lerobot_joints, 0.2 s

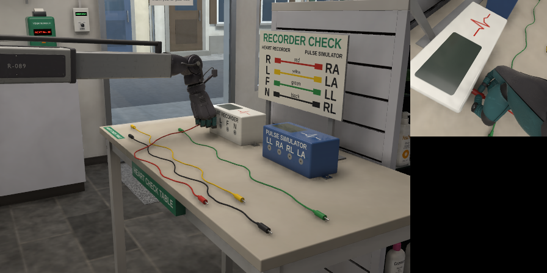R joints -12 85 307 -12 -76 111, 881 161 872, 25 46 -85, 2 -88 -47, 0, tips 17 37 104, 19 56 103, 7 33 71, -7 29 65, -17 31 57. Torso joints 655. Base. Camera 174 -1234 1270, 43 86 -27, 89 -45 0
{"j1.pos": -12.2, "j2.pos": 85.4, "j3.pos": 306.8, "j4.pos": -11.8, "j5.pos": -75.9, "j6.pos": 111.0, "grip.pos": 0, "thumb_x.pos": 16.9, "thumb_y.pos": 37.2, "thumb_z.pos": 103.8, "index_x.pos": 19.4, "index_y.pos": 56.5, "index_z.pos": 102.6, "middle_x.pos": 7.2, "middle_y.pos": 32.6, "middle_z.pos": 70.7, "ring_x.pos": -7.5, "ring_y.pos": 28.8, "ring_z.pos": 64.7, "little_x.pos": -16.8, "little_y.pos": 30.6, "little_z.pos": 57.2, "t1.pos": 655.0, "forward.pos": 0.0, "left.pos": 0.0, "turn_left.pos": 0.0}

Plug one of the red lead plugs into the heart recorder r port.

{"j1.pos": -12.1, "j2.pos": 85.4, "j3.pos": 313.2, "j4.pos": -11.8, "j5.pos": -75.7, "j6.pos": 110.8, "grip.pos": 0, "thumb_x.pos": 20.7, "thumb_y.pos": 56.0, "thumb_z.pos": 90.4, "index_x.pos": 23.0, "index_y.pos": 40.0, "index_z.pos": 90.8, "middle_x.pos": 7.1, "middle_y.pos": 32.5, "middle_z.pos": 70.0, "ring_x.pos": -8.5, "ring_y.pos": 28.8, "ring_z.pos": 62.8, "little_x.pos": -16.0, "little_y.pos": 30.7, "little_z.pos": 58.3, "t1.pos": 655.0, "forward.pos": 0.0, "left.pos": 0.0, "turn_left.pos": 0.0}
